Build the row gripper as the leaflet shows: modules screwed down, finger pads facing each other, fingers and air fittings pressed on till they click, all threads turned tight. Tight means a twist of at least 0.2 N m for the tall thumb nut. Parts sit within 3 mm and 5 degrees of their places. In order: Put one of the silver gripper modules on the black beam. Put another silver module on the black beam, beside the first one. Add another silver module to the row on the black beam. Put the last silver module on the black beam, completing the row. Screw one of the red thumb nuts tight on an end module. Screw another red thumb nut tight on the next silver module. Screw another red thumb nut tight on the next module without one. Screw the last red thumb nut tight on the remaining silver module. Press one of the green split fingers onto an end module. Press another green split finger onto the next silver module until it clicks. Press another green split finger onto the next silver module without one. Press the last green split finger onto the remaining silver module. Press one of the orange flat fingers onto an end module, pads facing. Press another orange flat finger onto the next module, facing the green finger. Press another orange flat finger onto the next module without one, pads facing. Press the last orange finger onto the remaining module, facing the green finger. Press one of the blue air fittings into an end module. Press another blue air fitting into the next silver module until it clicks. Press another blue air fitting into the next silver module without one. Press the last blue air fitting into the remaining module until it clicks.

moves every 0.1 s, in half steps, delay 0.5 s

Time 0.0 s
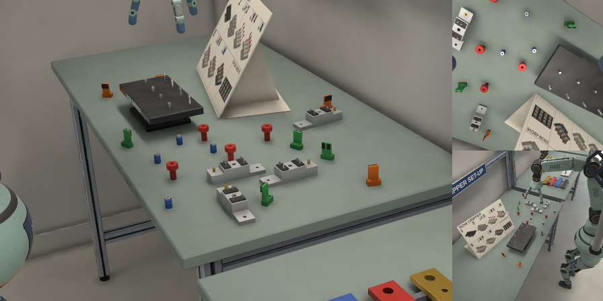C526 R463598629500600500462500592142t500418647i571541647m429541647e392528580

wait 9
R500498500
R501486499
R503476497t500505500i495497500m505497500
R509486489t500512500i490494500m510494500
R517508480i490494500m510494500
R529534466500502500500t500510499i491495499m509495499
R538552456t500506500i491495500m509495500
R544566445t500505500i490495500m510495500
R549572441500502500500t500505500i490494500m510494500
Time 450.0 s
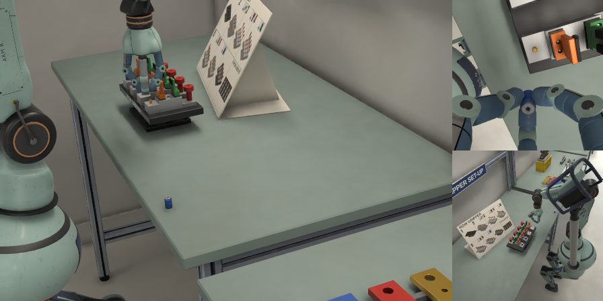C526 R443642645497600500596503473009t500488646i512506645m490505645e381554593

R490522546504454502500
R494532529504470502500
R496532514503486500500
R498520504
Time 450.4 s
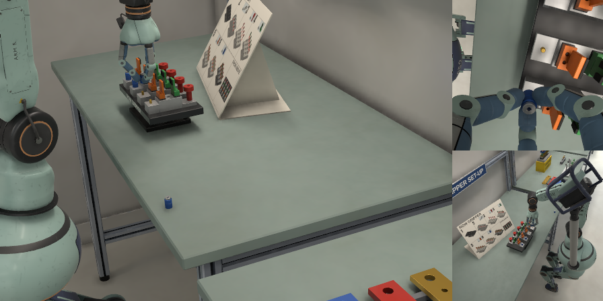C526 R440641660495600501597505524009t500488645i512507645m490505645e389555597

R500508500
Rt500509496m514496493
R500500500
hold
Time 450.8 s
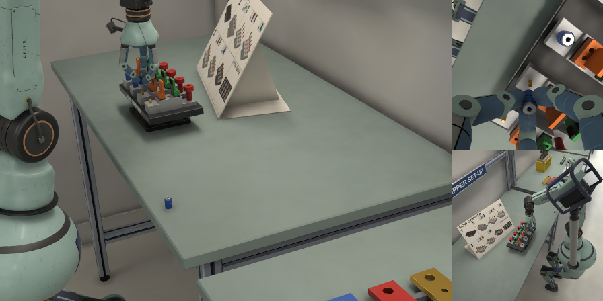C526 R439647667494600501588505547009t500488645i512507645m490505645e394555601

R499504499501500499500
R499508499503500495500
R499510499503500495500
R499510499503500495500
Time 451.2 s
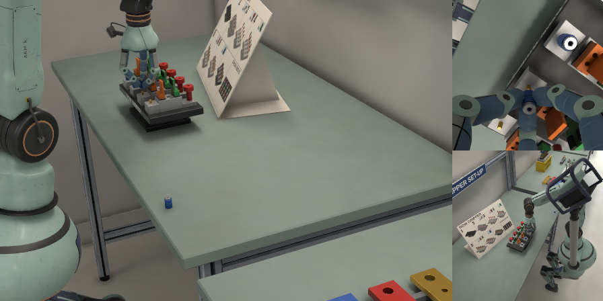C526 R439648667494600502588504547009t500488645i512507645m491506645e394555601

R500512500
R500512500
R500512500
R500510500
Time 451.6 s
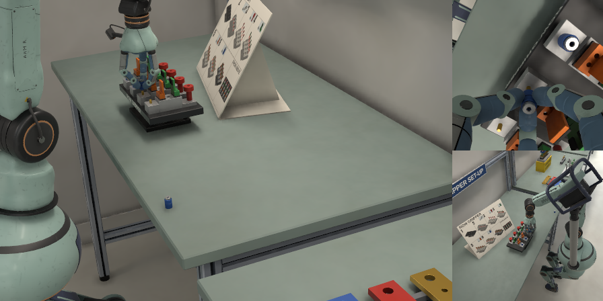C526 R439649667497600503588501547009t500488645i512507645m491506645e393555600

R500506500
hold
R500502500t501509495i484491490m513497493
hold
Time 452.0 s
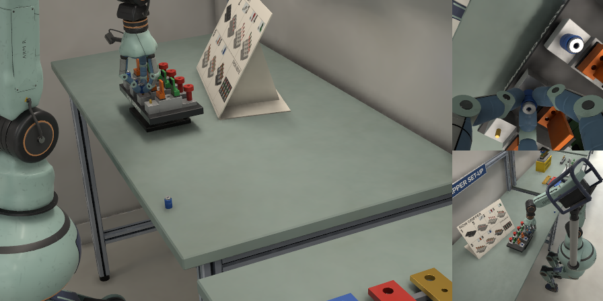C526 R439652667498600504588500547009t500488645i512507646m491506645e393555600

hold
R500500500
hold
hold
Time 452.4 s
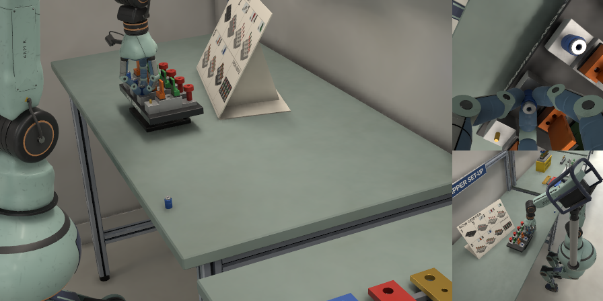C526 R439653667498600504588500547009t500488645i512507646m491506645e393555600

Rt501507497i486493492m510497495
R500500500t500503499i495497498m504499499
Rt500499500i501500500m499500500
Rt500497500i502501500m498502500
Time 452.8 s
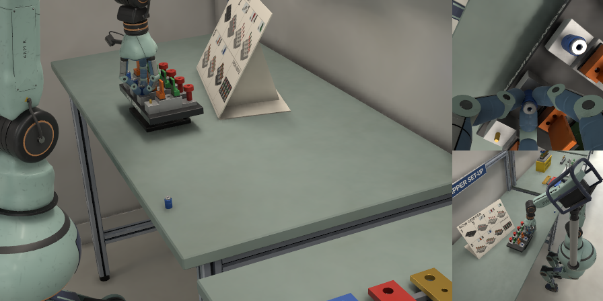C526 R439653667498600504588500547009t500488645i512507646m491506645e393555600

Rt500495500i504502500m496503500
Rt500491500i507504500m491505500
Rt500492501m491504501
Ri503502501
Rm494504502
Rm495504502
Rm495504502
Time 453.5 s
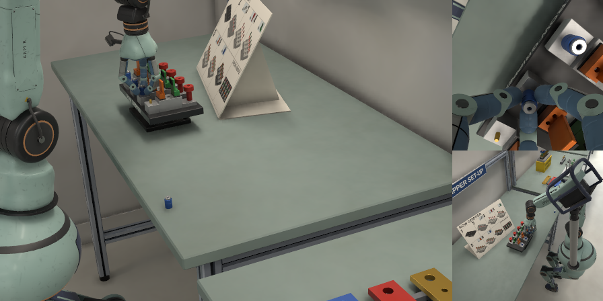C526 R439653667498600504588500547019t500483645i517509646m487508645e393555600

hold
Rm496504501
Rm497504501
R501490501499500499500
R501480501496500498500
R499476501494500500500m500501500
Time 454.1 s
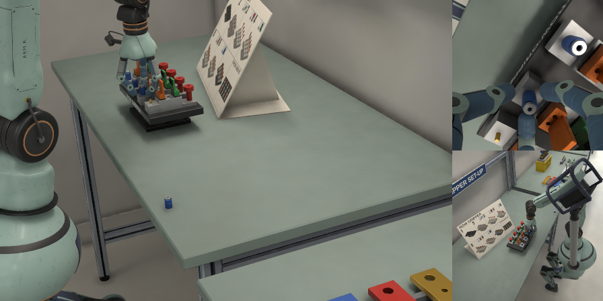C526 R438653667498600504588500547030t500477646i520511647m479511646e393555600

R500476503496500498500m502498500
R500486503
Rm502498499
R500500500
Rt500504500i495497499m505497499
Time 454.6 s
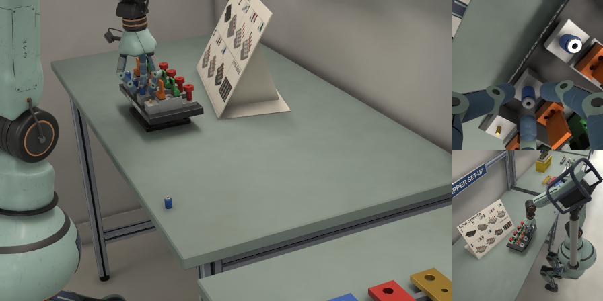C526 R438649667499600501588500547032t500477646i520511647m477514647e393555600

Ri495497500m504498500
Rt500505500i495497500
Rt500505500i496498500m504498500
Rt500504500i495497500m504498500
Rt500505500i495497500m504498500
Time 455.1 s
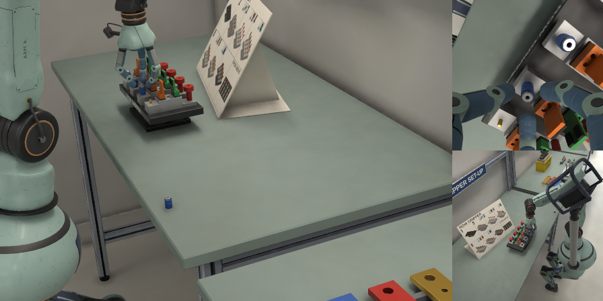C526 R438647667500600501588500547029t500478646i519511647m480511646e393555599

Rt500505500i495498500m504497500
Ri495497500m504497500
Rt500505500i495497500m504497500
Rt500505500i495497500m504498500
